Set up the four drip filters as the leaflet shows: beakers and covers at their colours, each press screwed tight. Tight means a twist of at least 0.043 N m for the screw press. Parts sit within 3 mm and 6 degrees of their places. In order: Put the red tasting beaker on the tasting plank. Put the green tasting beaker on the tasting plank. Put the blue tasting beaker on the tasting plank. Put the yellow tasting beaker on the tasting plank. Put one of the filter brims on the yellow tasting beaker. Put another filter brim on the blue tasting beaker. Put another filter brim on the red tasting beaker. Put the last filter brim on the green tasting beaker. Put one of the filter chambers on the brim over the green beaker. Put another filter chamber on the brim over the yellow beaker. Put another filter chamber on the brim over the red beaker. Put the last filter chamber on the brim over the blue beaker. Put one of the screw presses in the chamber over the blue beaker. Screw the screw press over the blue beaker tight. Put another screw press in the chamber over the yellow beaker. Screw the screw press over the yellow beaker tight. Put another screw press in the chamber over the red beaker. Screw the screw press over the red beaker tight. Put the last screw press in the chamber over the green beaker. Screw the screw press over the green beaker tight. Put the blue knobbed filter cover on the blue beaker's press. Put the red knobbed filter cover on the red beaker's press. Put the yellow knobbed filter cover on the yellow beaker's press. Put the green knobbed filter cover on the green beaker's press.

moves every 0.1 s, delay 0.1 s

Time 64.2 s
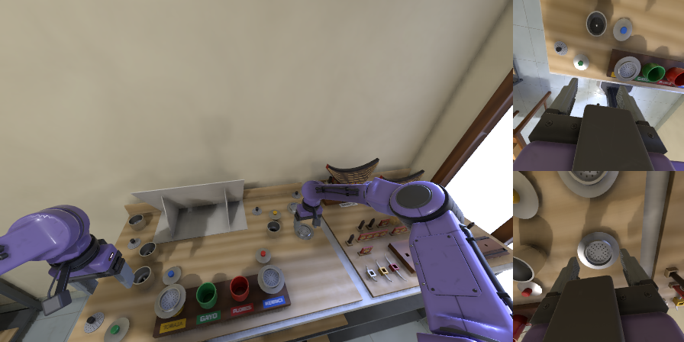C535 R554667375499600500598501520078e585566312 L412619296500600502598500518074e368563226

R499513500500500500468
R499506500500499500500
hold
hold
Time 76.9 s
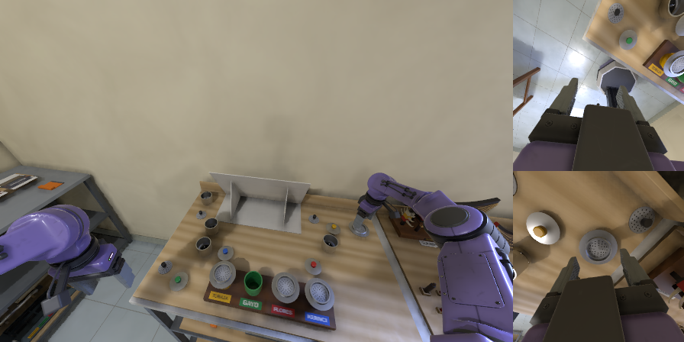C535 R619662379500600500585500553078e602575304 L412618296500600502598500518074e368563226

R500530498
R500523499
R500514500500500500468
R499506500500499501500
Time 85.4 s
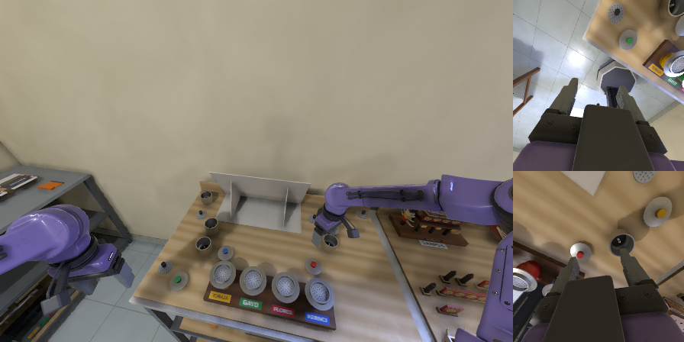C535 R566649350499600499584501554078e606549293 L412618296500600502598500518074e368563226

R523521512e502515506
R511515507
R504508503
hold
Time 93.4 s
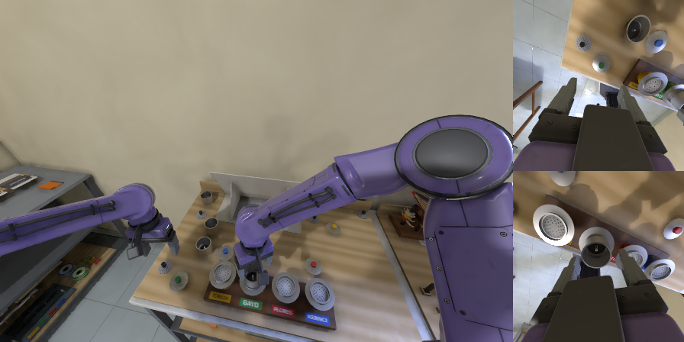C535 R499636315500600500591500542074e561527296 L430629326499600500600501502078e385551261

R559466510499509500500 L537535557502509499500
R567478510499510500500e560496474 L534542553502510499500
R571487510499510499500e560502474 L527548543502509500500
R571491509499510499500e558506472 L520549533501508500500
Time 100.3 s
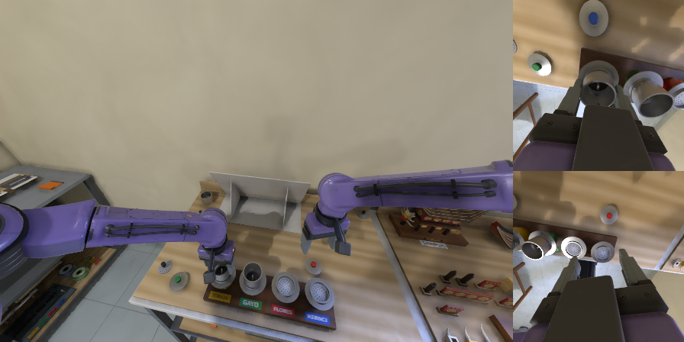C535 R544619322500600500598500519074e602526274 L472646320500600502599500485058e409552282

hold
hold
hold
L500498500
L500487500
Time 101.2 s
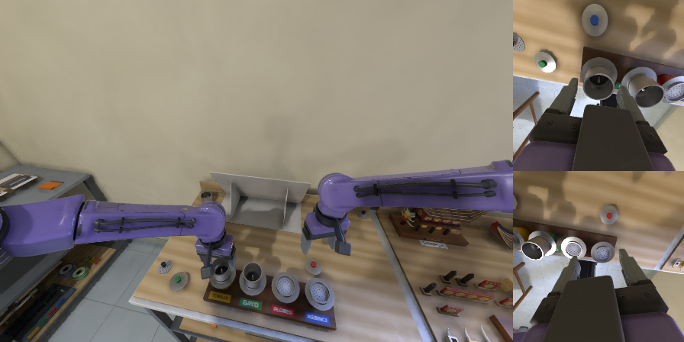C535 R544619322500600500598500519074e601526274 L471637319501600502599500485074e408548280

L453456483e458484458
L440471476e450494452
L433481472e447503447
L431489471e448511444
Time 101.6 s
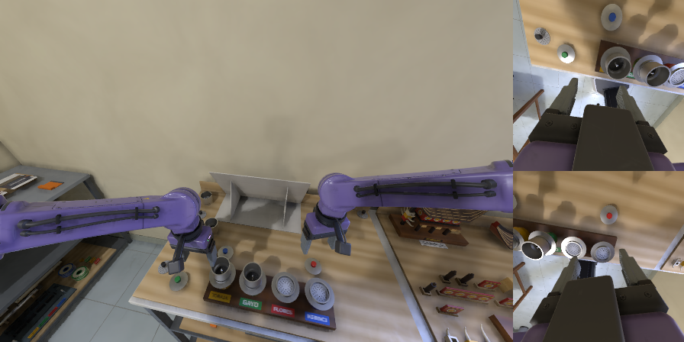C535 R544619322500600500598500519074e601526274 L457623314501600502599500485074e396543268

L430493472e451518441
L429495473e455524439
L428494473e459531436
L432495474e466536439
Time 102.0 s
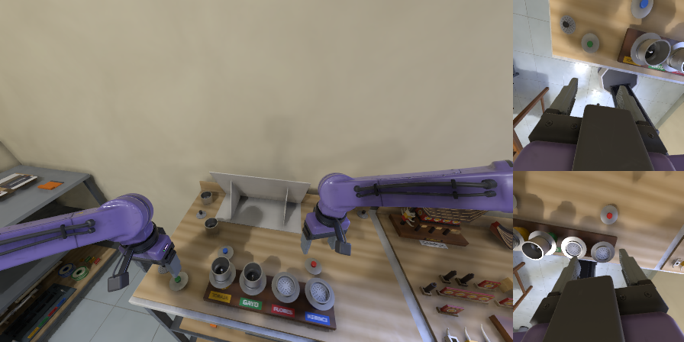C535 R544619322500600500598500519074e602526274 L435620306501600503599499485074e380547249

L438496476
L450498481
L463499486
L477500492
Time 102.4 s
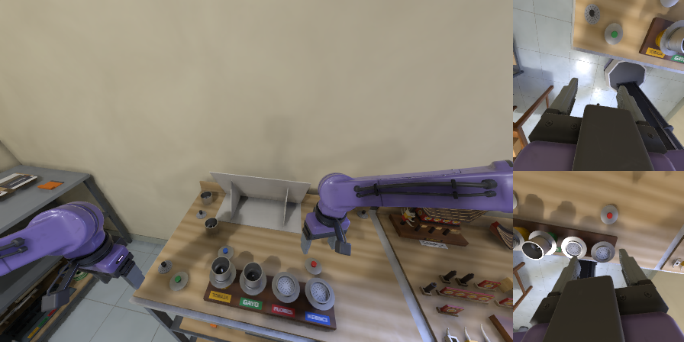C535 R544619322500600500598500519074e602526274 L416619299502600503599499485074e370559231

hold
hold
hold
hold
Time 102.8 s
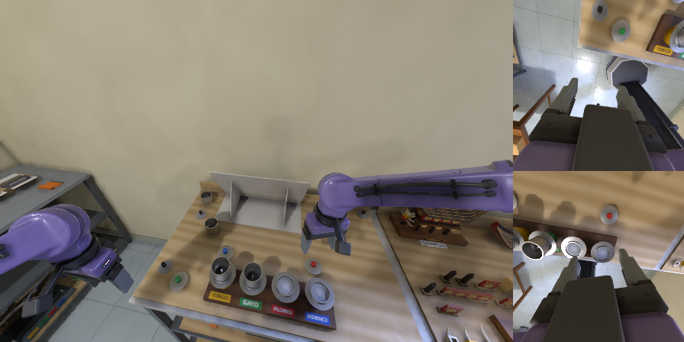C535 R544619322500600500598500519074e602526274 L412619297501600502599500485074e368563226

hold
B500500495
B500500485
B500500471
R502500500 L502499501 B500500458
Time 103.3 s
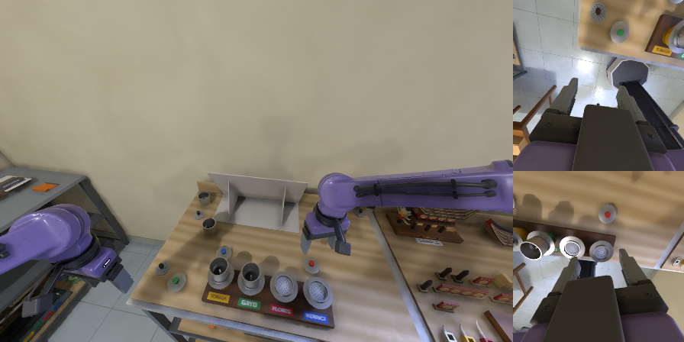C535 R544619322500600500598500519074e601526275 L412619297501600502599500485074e369563225

B500500447
B500500438
R501500499 B500500430
B500500424
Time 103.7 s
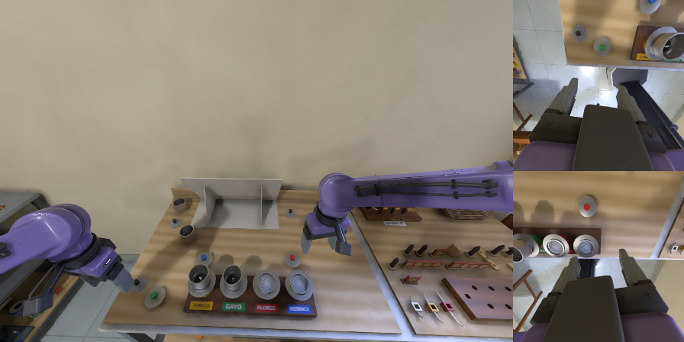C535 R544619322500600500598500519074e600526276 L412619297501600502599500485074e368563223

R501500499 B500500420
L501500500 B500500418
B500500417
B500500419
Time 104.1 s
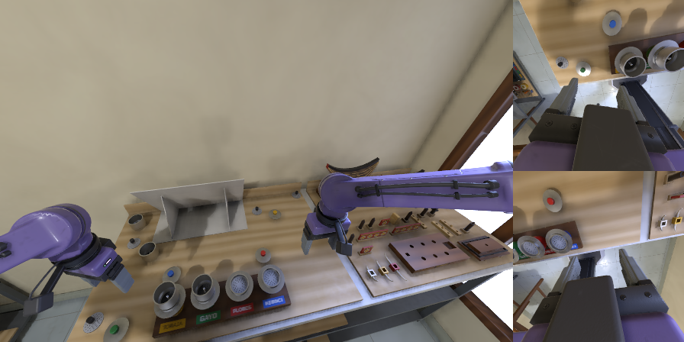C535 R545619322500600500598500519074e600526276 L412619297501600502599500485074e368563222

B500500423
B500500430
B500500437
R499500500 B500500447
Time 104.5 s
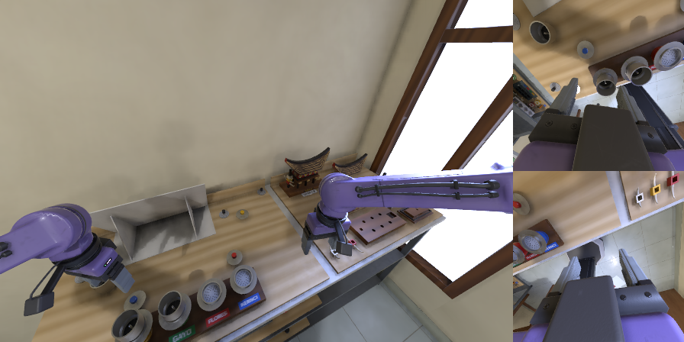C535 R545619322500600500598500519074e601526276 L412619297500600502599500485074e368563224

B500500457
L499500499 B500500469
B500500482
R498499500 L498500499
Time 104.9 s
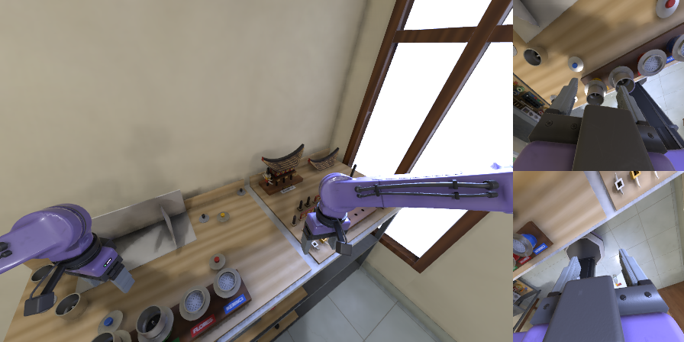C535 R544619322500600500598500519074e601526274 L412619297500600502599500485074e368563226

hold
hold
hold
hold
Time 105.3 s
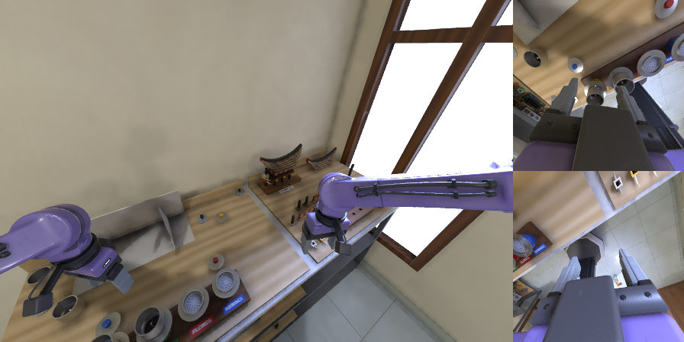C535 R544619322500600500598500519074e602526274 L412619297501600502599500485074e369563226

hold
L488504500500498500504
L474508500500496500500
L457515501500494500500
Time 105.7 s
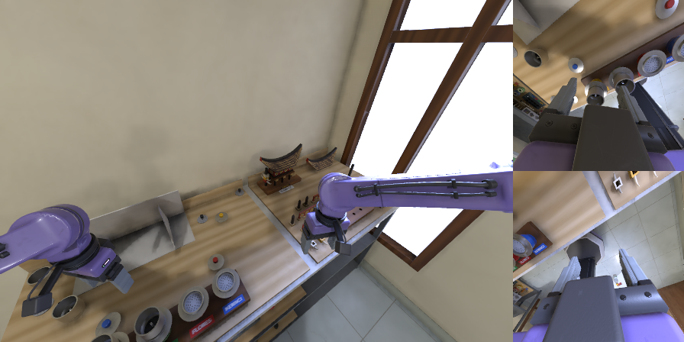C535 R544619322500600500598500519074e601526274 L410619297500600502599500485078e368563226

L447519501500492500500
L440522501500491500500
L437523500500491500500
L436524500499490501500
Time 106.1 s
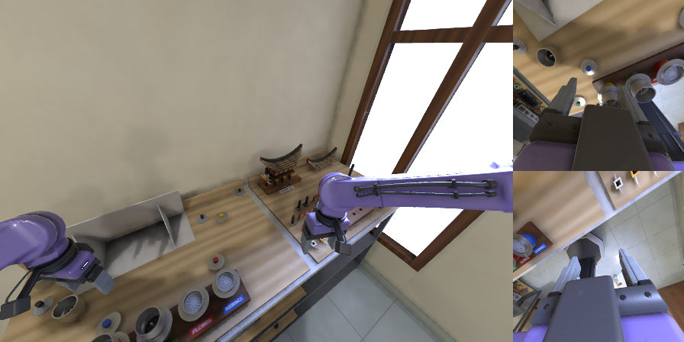C535 R544619322500600500598500519074e602526274 L394625298501600502600499494078e367572220

L437525500499490501500
L438526501499490501500
L440529502500490501500
L444536502500491501500
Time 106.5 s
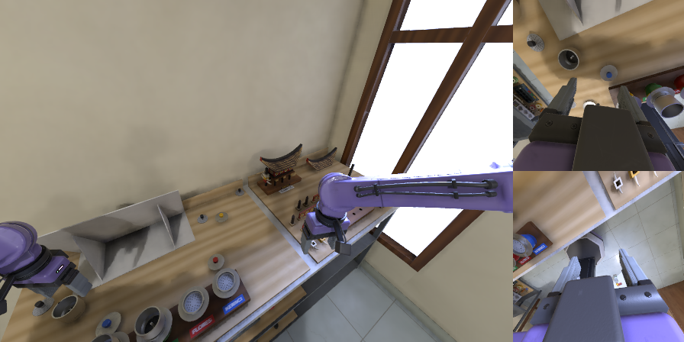C535 R544619322500600500598500519074e602526274 L374633298501600501600499505078e367579216

L450542501500491501500
L461545501500492501500
L471544500501492501500
L482537500501494501500
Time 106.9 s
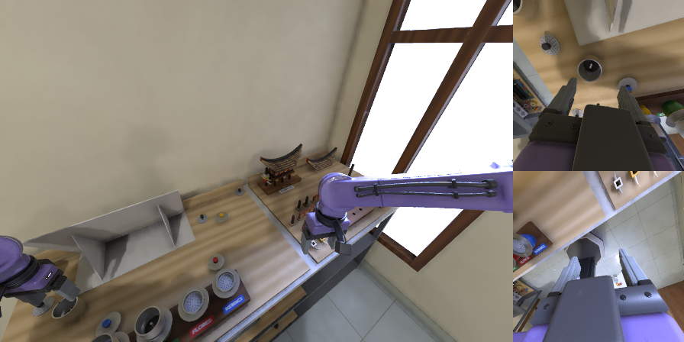C535 R544619322500600500598500519074e602526274 L359646298501600500599499514078e367578217

L490528500501496501500
L495516501
hold
L500502500
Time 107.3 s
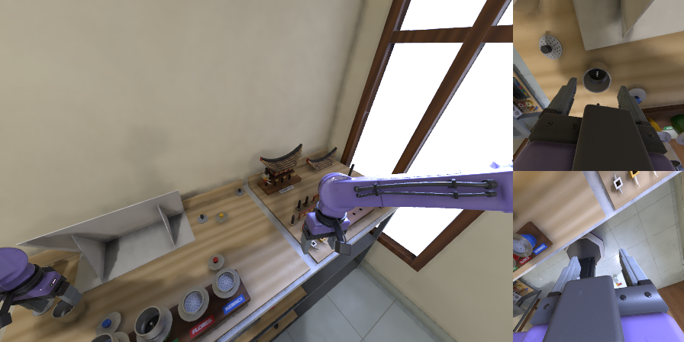C535 R544619322500600500598500519074e602526274 L356654298500600501598500519078e367576220

hold
hold
L500500500500499500500
hold
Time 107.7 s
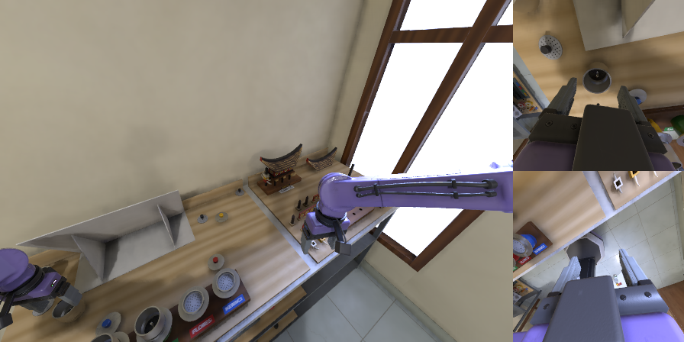C535 R544619322500600500598500519074e602526274 L356655298500600501598500519078e367576220

hold
hold
L498511500
L497522501
L496531500
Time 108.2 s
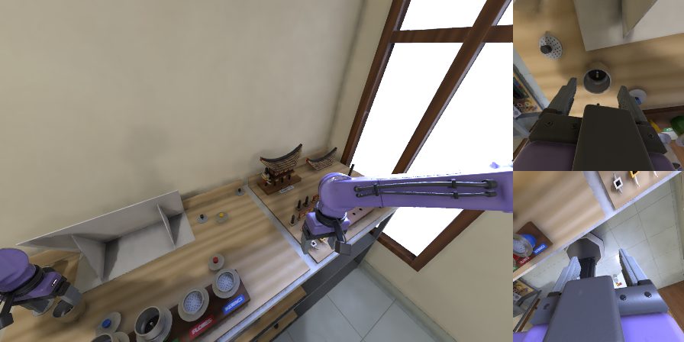C535 R544619322500600500598500519074e602526274 L356655298500600501598500520078e367576220

L498530500
L499522500
L500513500501500500468
L500506500
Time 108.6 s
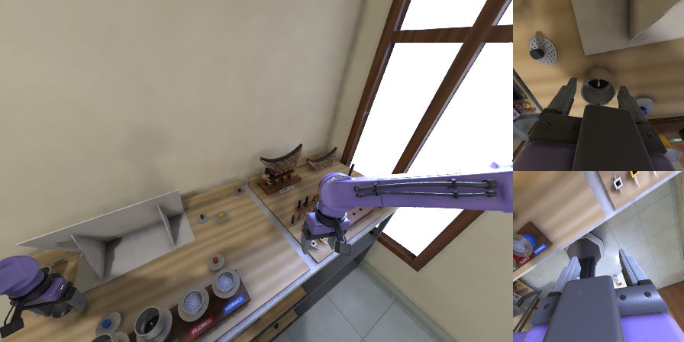C535 R544619322500600500598500519074e602526274 L355665298500600501598500520078e367574225

L500502499500499500500
hold
hold
hold
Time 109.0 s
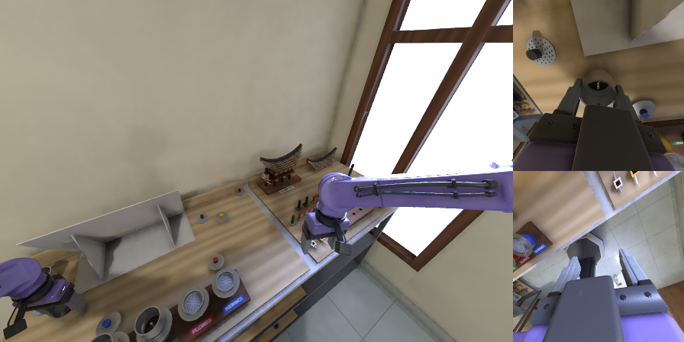C535 R544619322500600500598500519074e601526274 L355666298500600501598500520059e367574226

hold
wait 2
L501488500
L501473499
L502453500
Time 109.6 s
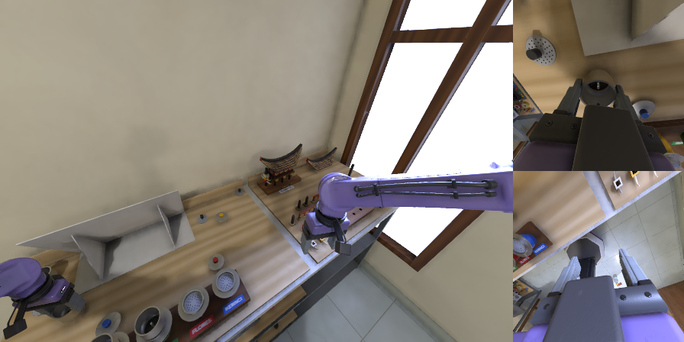C535 R544619322500600500598500519074e601526274 L355665298500600501598500520059e367574225

L504440500
L509433500
L514430499
L522432499
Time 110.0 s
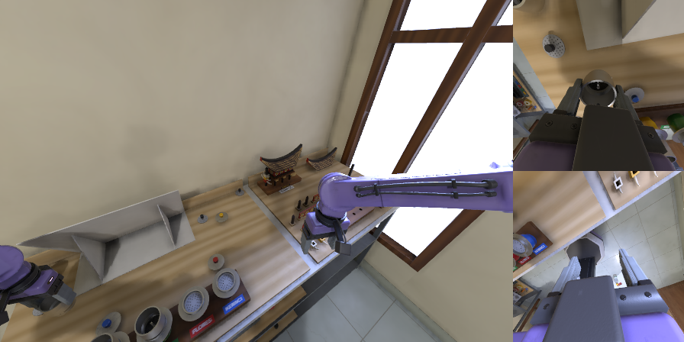C535 R544619322500600500598500519074e602526274 L356649298500600502598500521059e367577218

L530437500
L541446500
L551457501
L562471501
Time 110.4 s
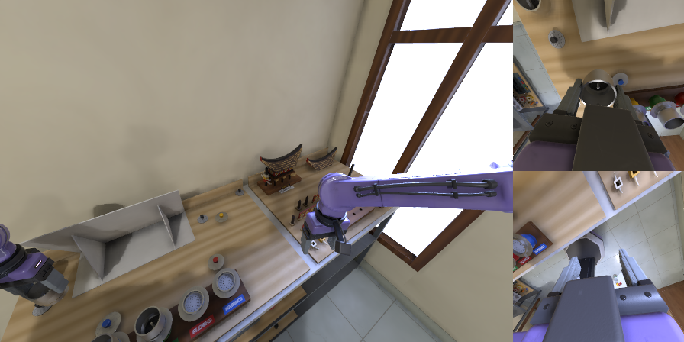C535 R544619322500600500598500519074e602526274 L364629298500600502598500521059e367579215

L569483501
L573492500
L574497499e501476516
L574500499e503472522
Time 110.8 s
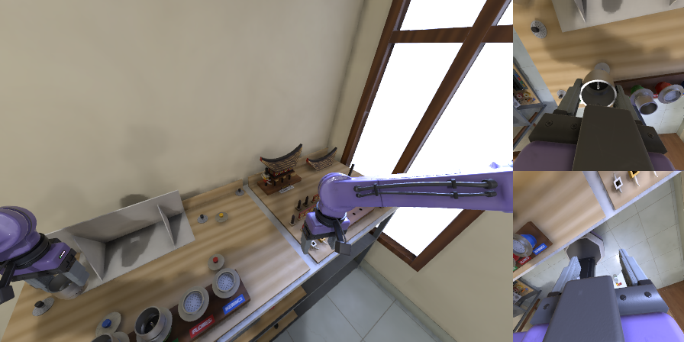C535 R544619322500600500598500519074e602526274 L385621299499600501598501521059e367574218

L574501499e505468527
L574501500e509462533
L574501500e513459537
L574500500e518459542
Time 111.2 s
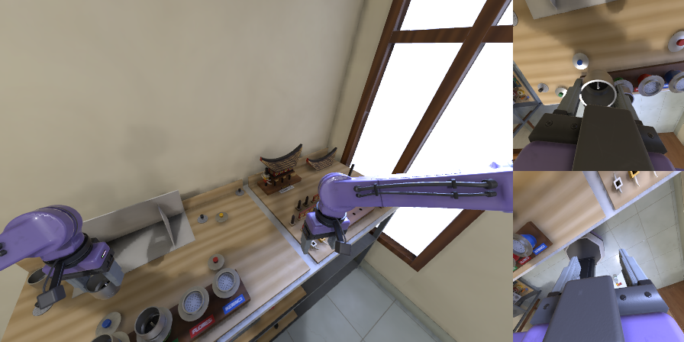C535 R544619322500600500598500519074e602526274 L408622299499600501598501521059e368564226

L574500500e523461546
L573503501e528463549
L572509501e532468552
L568521501e534477553
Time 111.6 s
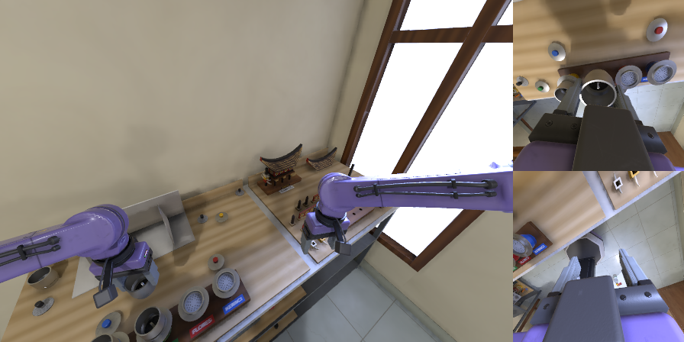C535 R544619322500600500598500519074e601526274 L430622299499600501598501521059e375550240

L561532500e534488553
L547542499e529500548
L533546498e522509540
L519541498e514512528
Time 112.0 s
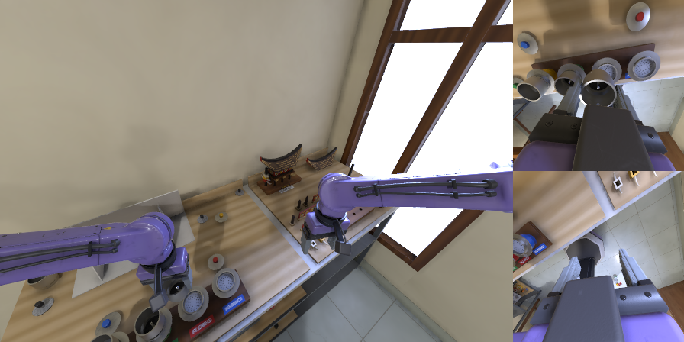C535 R544619322500600500598500519074e601526274 L450630300499600501598501521059e386544257

L509532499501500499500e508512518
L504519500
hold
hold
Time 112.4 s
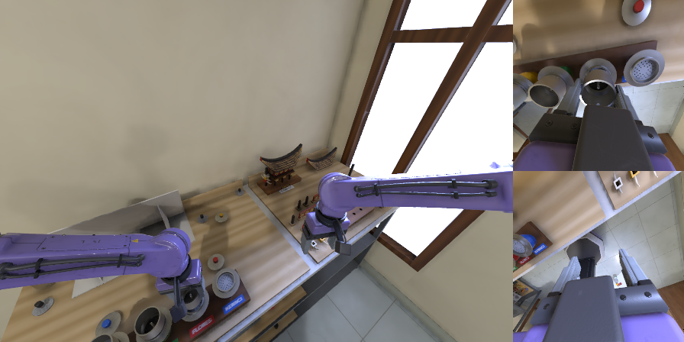C535 R544619322500600500598500519074e602526274 L455641299500600501598500521059e390548265

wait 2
L500500499
hold
L500500498
hold
L500501499
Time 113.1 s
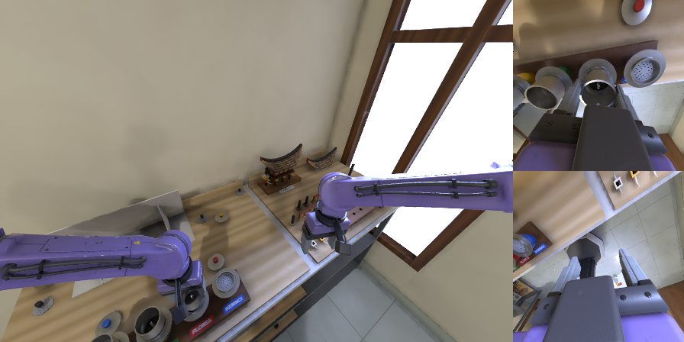C535 R544619322500600500598500519074e602526274 L455642299500600501598500521059e390548265

L500503499
L500506499
L500507499
L500508499
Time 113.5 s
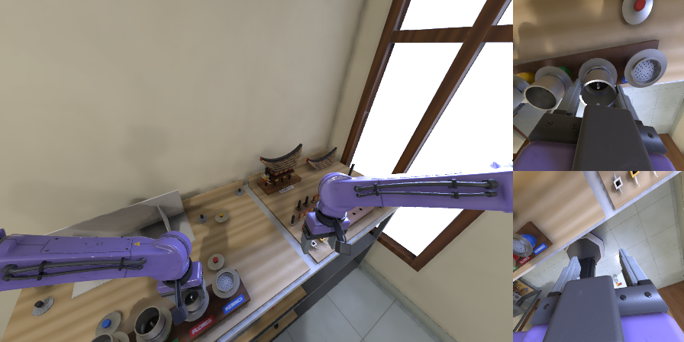C535 R544619322500600500598500519074e602526274 L455643299500600501598500521059e390548266

L500507500
L500507500
L499508500
L499500501500500500500
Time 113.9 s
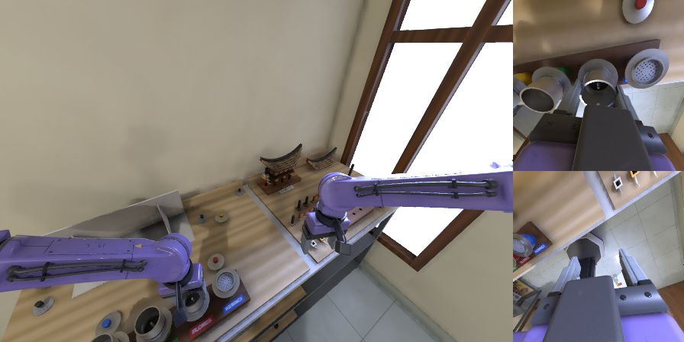C535 R544619322500600500598500519074e601526274 L455644299501600501598499521059e390549266

L500497501500500500500
hold
hold
hold
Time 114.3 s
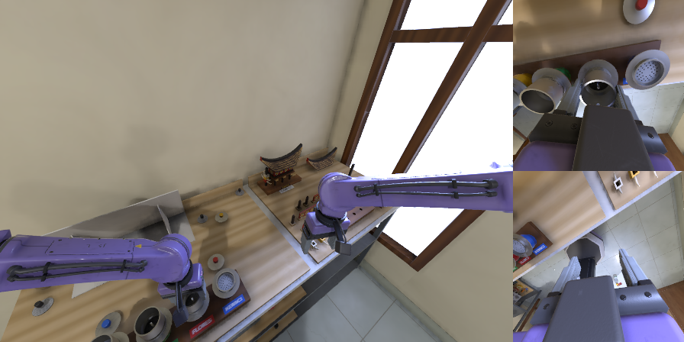C535 R544619322500600500598500519074e602526273 L455644299500600501598499521059e390549266

L500499500
hold
L499498500500494500500
L499497500500487501500
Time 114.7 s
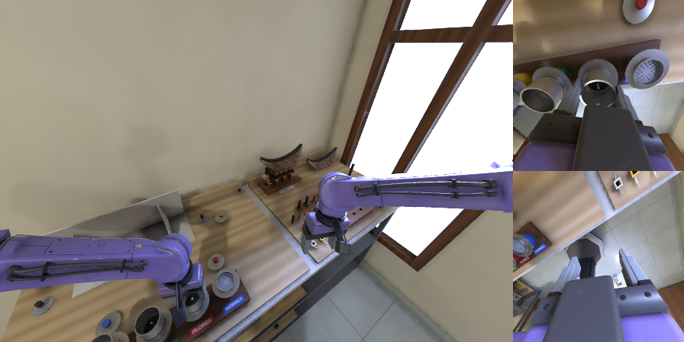C535 R544619322500600500598500519074e602526274 L455644299500600501598499521059e390548266

L499498500500486501500
L499501500500490500500
L499504501
L499506500
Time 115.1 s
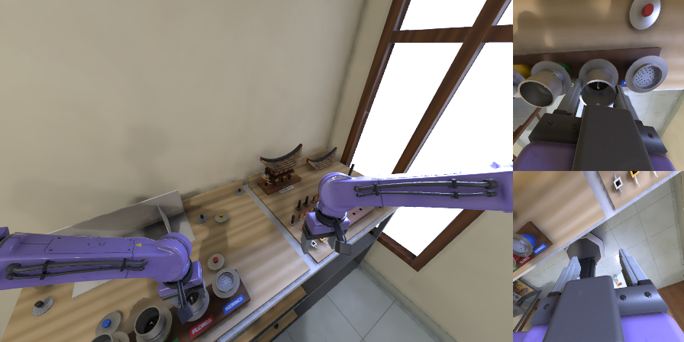C535 R544619322500600500598500519074e601526274 L455644299499600501594500533059e391547266

L499506500
hold
hold
hold
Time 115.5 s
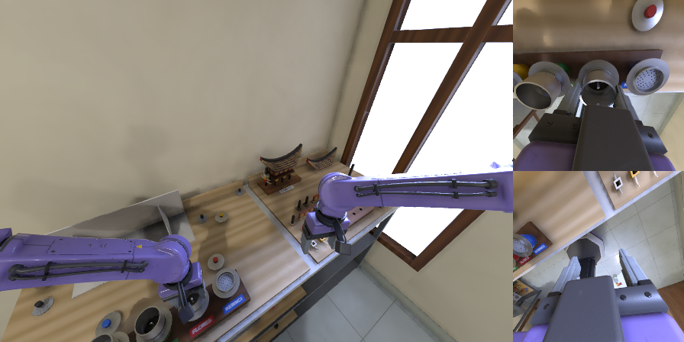C535 R544619322500600500598500519074e602526274 L454645299500600501594500534059e391547267

hold
L500501500500500500515
hold
hold
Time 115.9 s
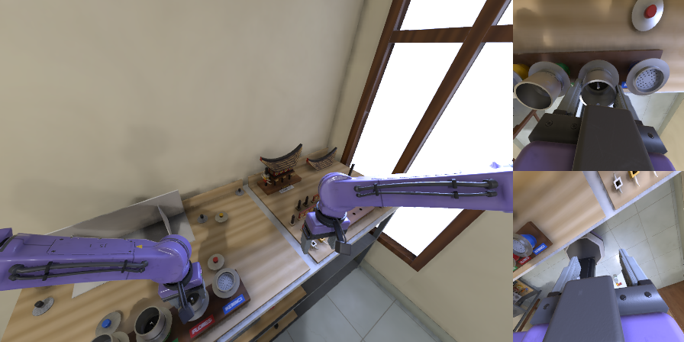C535 R544619322500600500598500519074e602526274 L454646299500600501594500534072e391547267

hold
L500496500
L500483500e496494492
L500466501e494488485
L500447501e493481477
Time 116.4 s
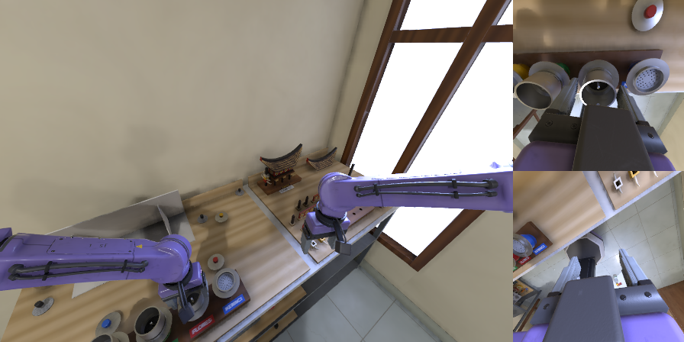C535 R544619322500600500598500519074e602526274 L454645299500600501594500534074e391547266

L500434500e494476471
L498427500e495475468
L496424500e496476467
L493423501500501501500e497478467
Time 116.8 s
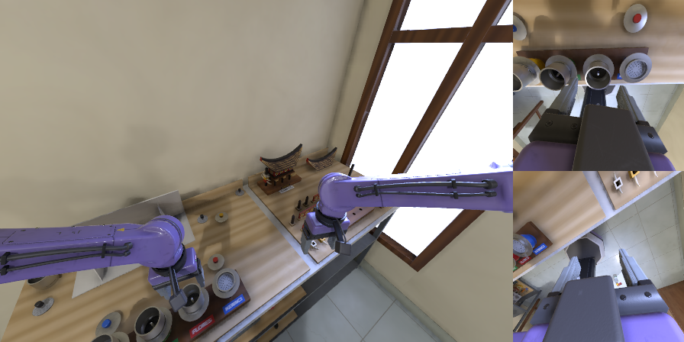C535 R544619322500600500598500519074e602526274 L454626299500600502594499534074e389540258

L487425503501501501504e496482468
L474435505502502501500e490492467
L459448507503503502500e483503466
L444468509504504502500e475517466
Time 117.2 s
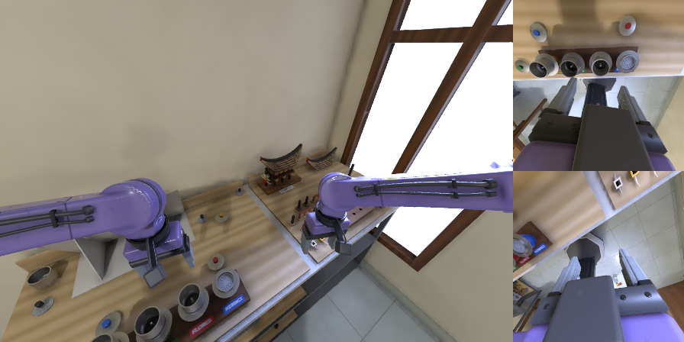C535 R544619322500600500598500519074e601526274 L450603300499600503594499533078e387535247

L432484511505505502500e470528467
L426495512505505502500e469536468
L423499513506505503500e471540470
L423501513506505503500e475542471
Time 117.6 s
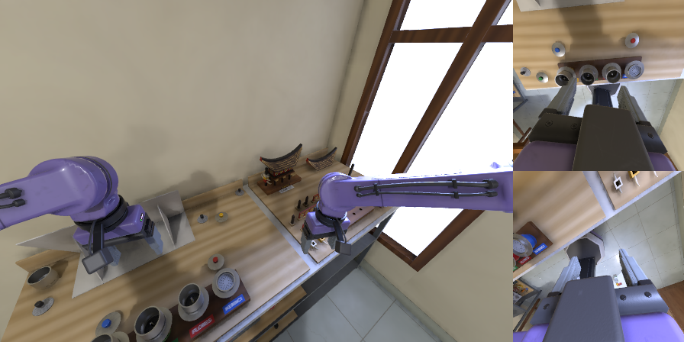C535 R544619322500600500598500519074e602526274 L432594303499600509596499528078e378542236

L423501514506505503500e480540475
L423502514506505503500e484538477
L422502513506505503500e487537480
L422502513506505503500
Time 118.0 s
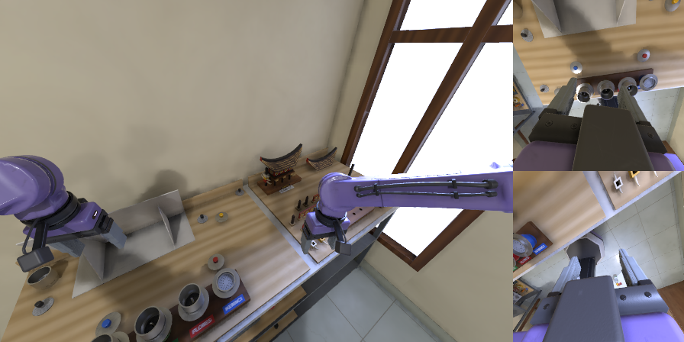C535 R544619322500600500598500519074e602526274 L408594307498599516597499523078e371555227

L422502512506505502500
L422501512506505502500
L423501513506505502500
L423501513507505502500
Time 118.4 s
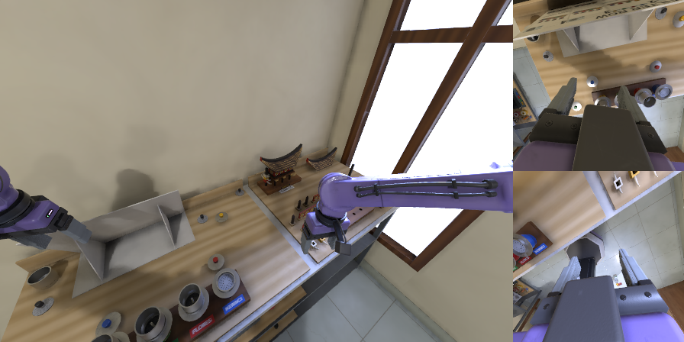C535 R544619322500600500598500519074e602526274 L383595311497597522599499517078e368565222

L423501513507505502500
L422501512507505502500
L421501511507505502500
L421501510507505502500
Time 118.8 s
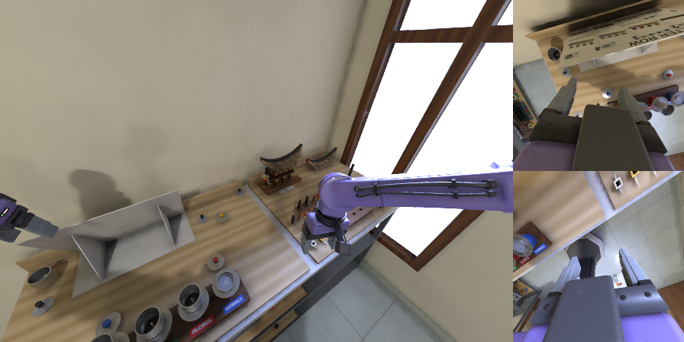C535 R544619322500600500598500519074e602526274 L359595315498596530599499511078e368567221

L422501511507505502500
L423501511507505502500
L427504512507504502500
L438520510506503502500
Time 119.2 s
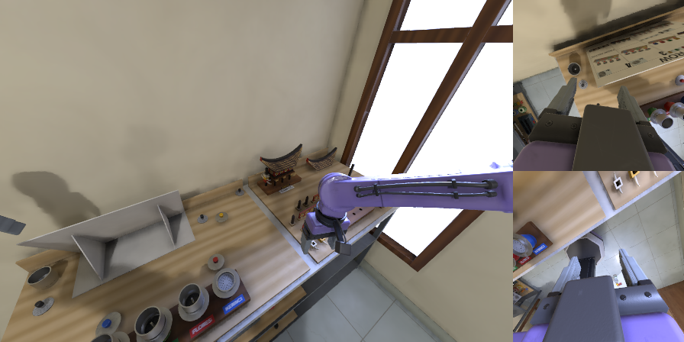C535 R544619322500600500598500519074e602526274 L335596319500593536600498505078e368564227

L452539508505503502500
L467557505
L478567503502501502500e498522508
L486573502
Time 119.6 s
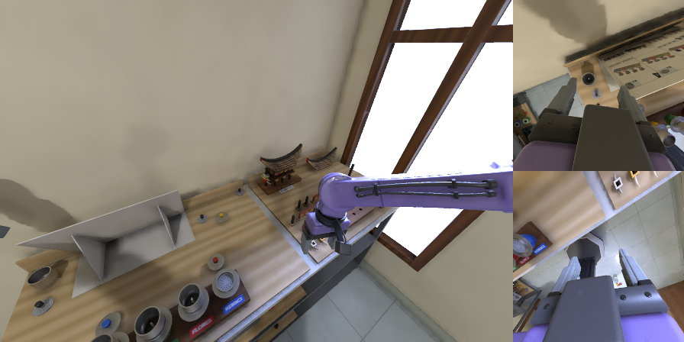C535 R544619322500600500598500519074e602526274 L318605321501591541600499501078e370563236

L490576500501500501500
L494578500501500501500
L496577499
L498572500501500501500
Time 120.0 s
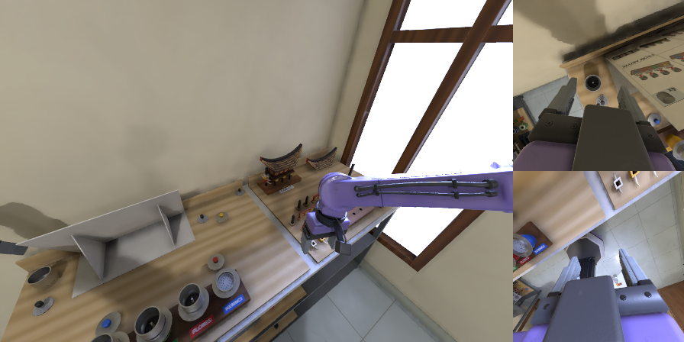C535 R544619322500600500598500519074e602526274 L314628322501591542600499500078e369570238

L498564499
L499551499
L499537499
L499521499
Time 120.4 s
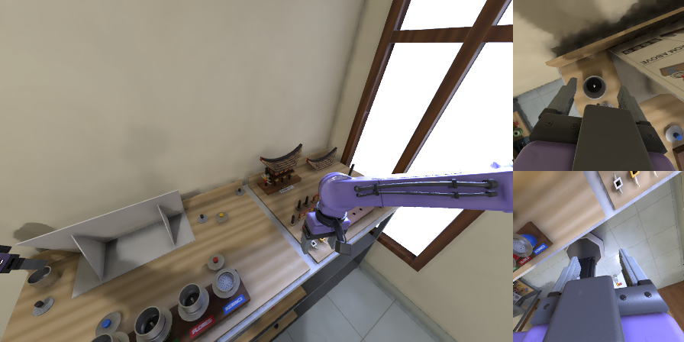C535 R544619322500600500598500519074e602526274 L314649322500590543600500500078e370577243

L500510499
L500503500
hold
hold
